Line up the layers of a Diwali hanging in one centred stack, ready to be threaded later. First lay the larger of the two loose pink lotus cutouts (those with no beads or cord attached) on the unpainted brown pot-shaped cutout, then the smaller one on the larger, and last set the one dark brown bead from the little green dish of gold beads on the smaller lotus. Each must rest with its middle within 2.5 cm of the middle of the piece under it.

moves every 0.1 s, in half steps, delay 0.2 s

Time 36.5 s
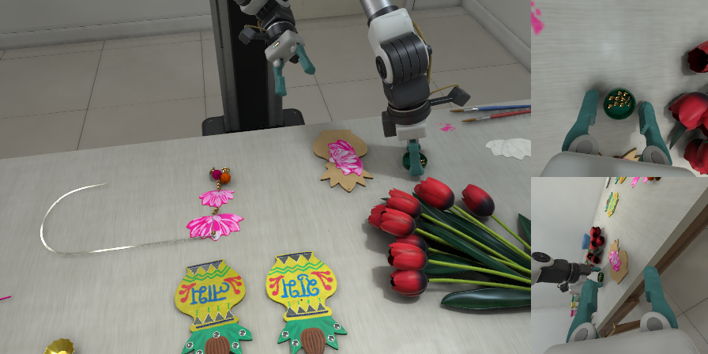C546 R511619431521539410433572515064e440553456 L564637392528595488481493402056e531554467

hold
hold
hold
hold
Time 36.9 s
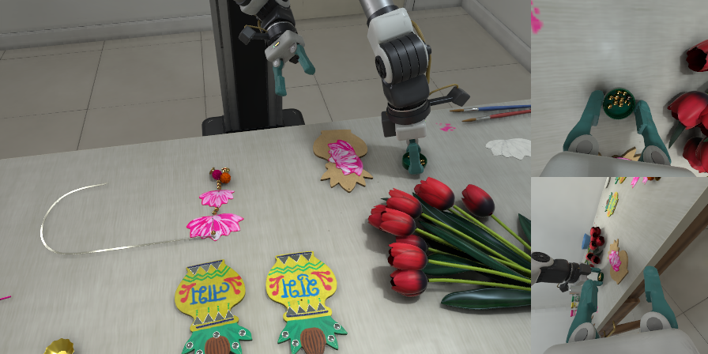C546 R511619431521539410433572516064e440553456 L564637391528595487481493402043e531553467

L499498518
L496498532
L493498539
L493498541
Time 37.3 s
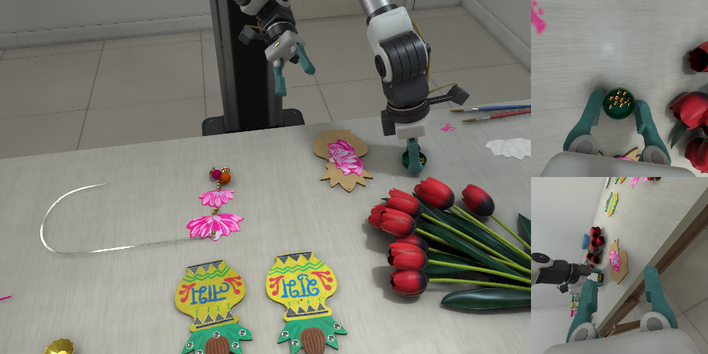C546 R511619431521539410433572516064e440553456 L564637393528595488481493402043e530552467

L493498539
L494498533502500500507
L496498522
hold
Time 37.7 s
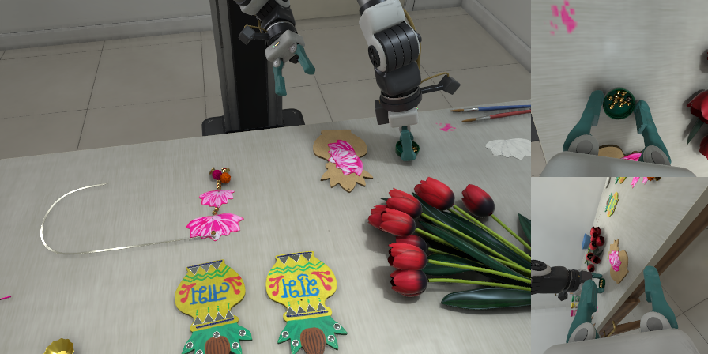C546 R511619431521539410433572515064e440553456 L563637401528595487481493402043e524543468

hold
L500498502
hold
hold
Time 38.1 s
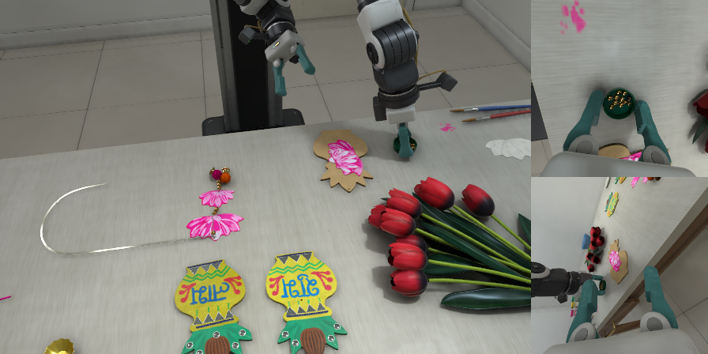C546 R511619431521539410433572515064e440553456 L562637403528595488481494402043e523540468

hold
hold
L500498502503494505500
L502500502506488511500
